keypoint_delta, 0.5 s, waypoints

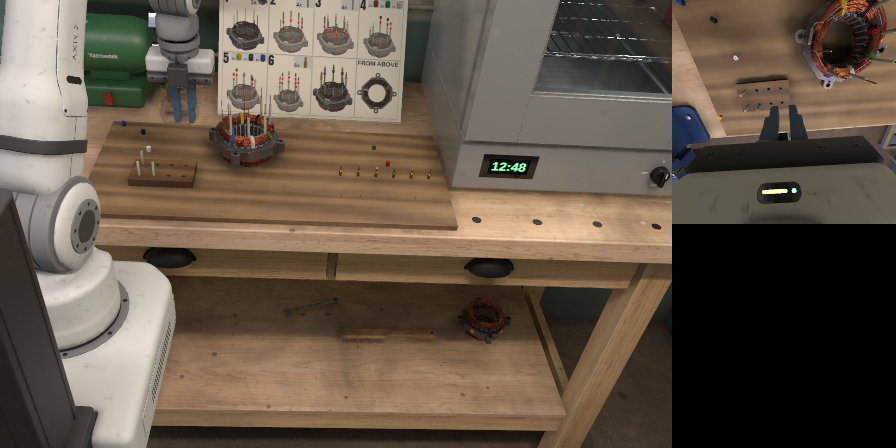R -232 620 1057, 0 100 0, 100 0 3, 14. Base. Camera 767, 5 63 78, 100 -7 0

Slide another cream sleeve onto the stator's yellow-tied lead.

R440556466496499500505499500
